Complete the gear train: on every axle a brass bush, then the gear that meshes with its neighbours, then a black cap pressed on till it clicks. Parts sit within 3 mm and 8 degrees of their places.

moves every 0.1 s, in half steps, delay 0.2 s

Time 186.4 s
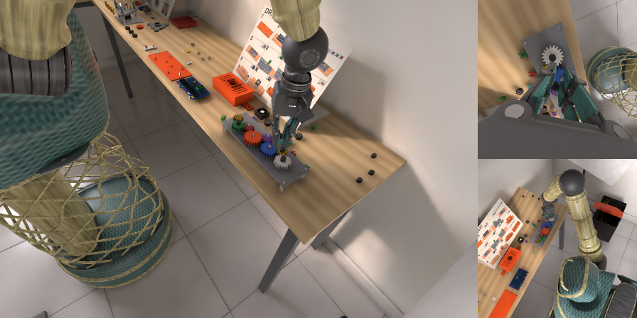C549 R533606368501600499400501502015e472446364

R497514502e510506500
Re507504500
R498500501
hold
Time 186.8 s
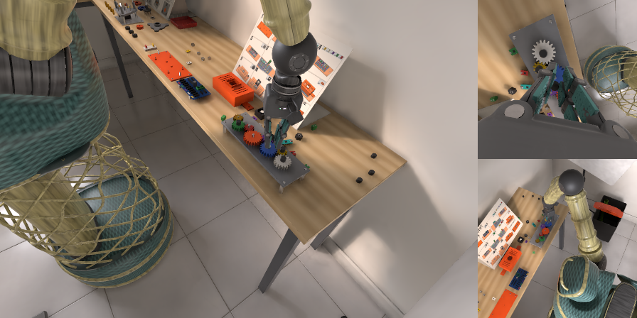C549 R530610368500600500400500503015e472446365

hold
hold
hold
hold
hold
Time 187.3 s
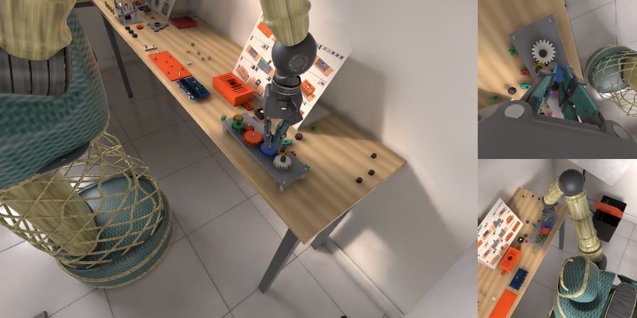C549 R530610368500600500400500502015e472447365

R500514500
R500526500
R500528500
R500522500
R498512501
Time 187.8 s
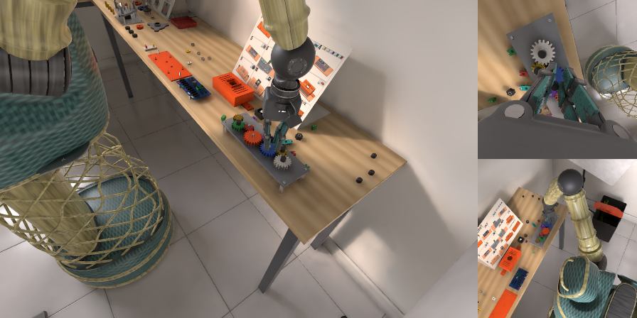C549 R530613368500600500400500502015e475448365

hold
hold
R500498500
hold
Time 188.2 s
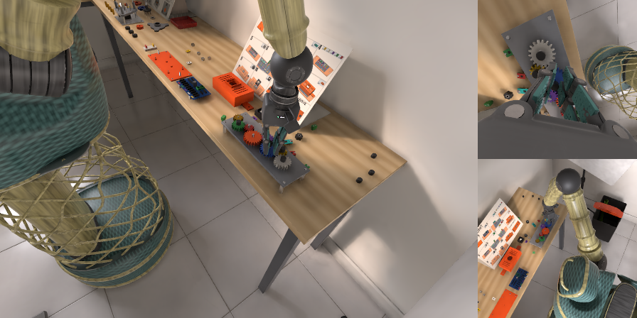C549 R530616368500600500400500502015e478450366

R500504500
R500510500
R500514500
R500514500
R498514501
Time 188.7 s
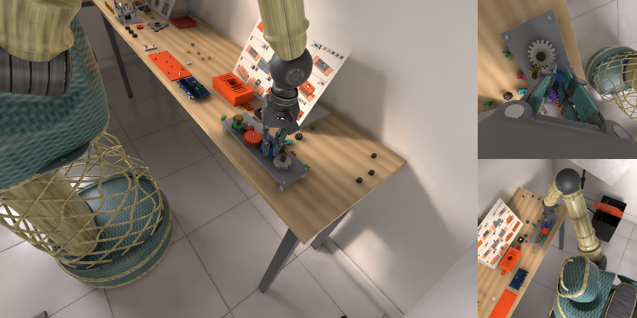C549 R530617368500600500400500502015e478451366

R498512501
hold
hold
R498502501
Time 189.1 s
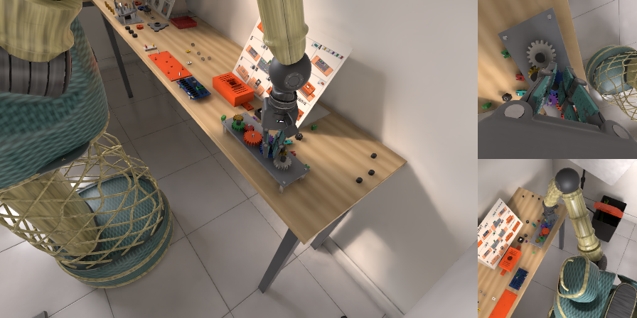C549 R530619368500600500400500502015e480452366

R498496501
R498494501
hold
hold
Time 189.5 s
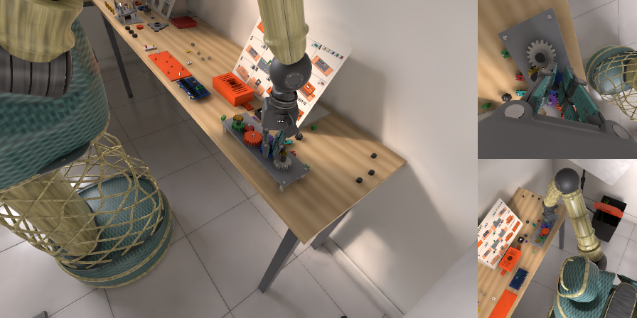C549 R530619368500600500400500502015e480452366

R498494501502502499510
R498494501502502499509
hold
hold
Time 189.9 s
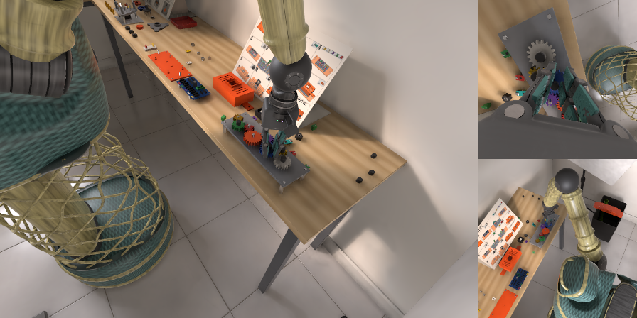C549 R530618368500600500400500503023e480452366

hold
hold
hold
R500480500
R506464498
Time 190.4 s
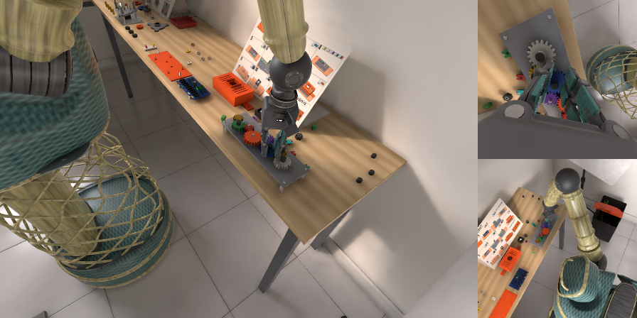C549 R530618368500600500400500503024e479451366

R534462493
R565472488500500500503
R587496484
R596516482500498500503e556540482
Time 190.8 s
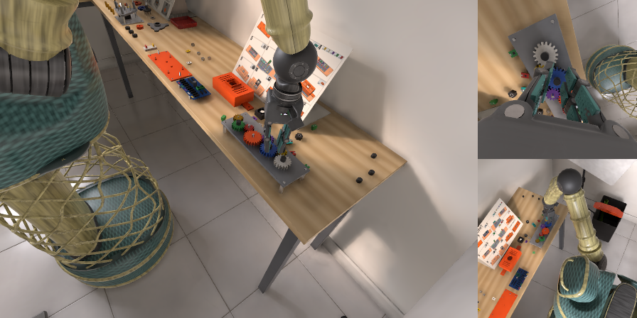C549 R533612368501600500400501503024e476449365

R598522481
R595522481500500500500
R593524482
R596524482
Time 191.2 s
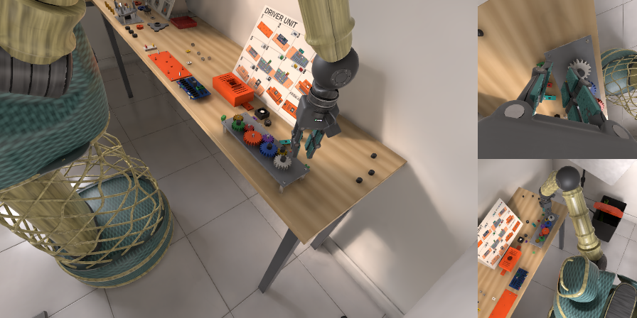C549 R553614364500600500400500502028e486456362

R598524481
R595524481500500497503e553556484
R594522484e552558482
R594522484e552560487
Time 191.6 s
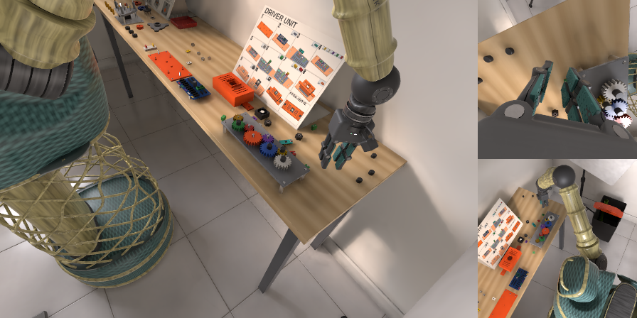C549 R574619360499600500400499503028e499468360

R587530484e550562491
R574536486e546562492
R546536492e533548494
R518532497
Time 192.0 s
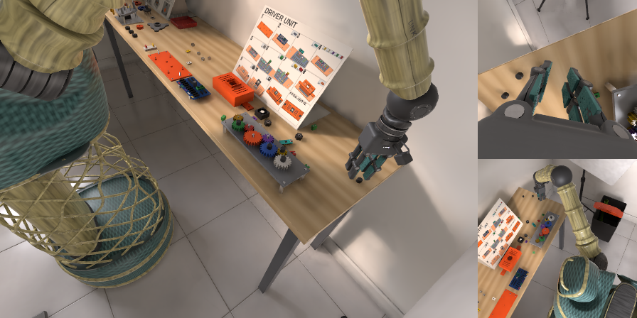C549 R594625356499600500400499503031e511481357

R501520502
R497510502
hold
hold
